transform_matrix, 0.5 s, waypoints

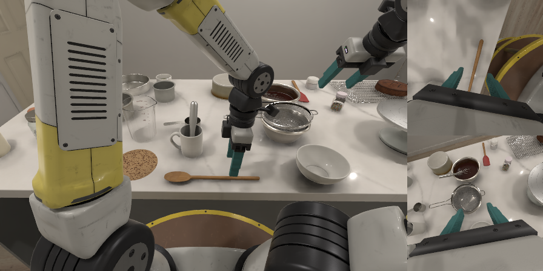R 501 -359 275, 57 0 -82, 0 -100 0, 65. L 389 -79 74, 0 7 -100, -100 0 0, 65. Camera -50 -1 506, 80 1 -60, 1 -100 0
right matrix: 0.819 0.001 0.574 0.501 0.000 -1.000 0.002 -0.359 0.574 -0.002 -0.819 0.275; gripper: 0.065
left matrix: 0.002 -1.000 -0.004 0.389 -0.998 -0.002 0.069 -0.079 -0.069 0.004 -0.998 0.074; gripper: 0.065

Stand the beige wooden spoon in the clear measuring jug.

right matrix: 0.819 0.001 0.574 0.501 0.000 -1.000 0.001 -0.360 0.574 -0.001 -0.819 0.275
left matrix: -0.003 -1.000 0.001 0.390 -0.997 0.003 0.071 -0.077 -0.071 -0.001 -0.997 0.015
